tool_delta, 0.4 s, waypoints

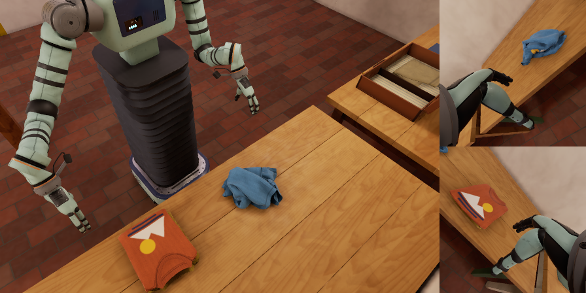R -407 769 356, 0 100 0, 66 0 -75, 81, tips 13 -10 103, 18 89 104, 3 90 105. L 98 780 824, 0 100 0, -66 0 75, 81, tips 13 10 103, 18 -89 104, 3 -90 105. Base. Camera 1713, 0 78 62, 100 0 0

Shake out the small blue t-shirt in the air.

R500497499500500500500t500500500 L500503499 B513500500
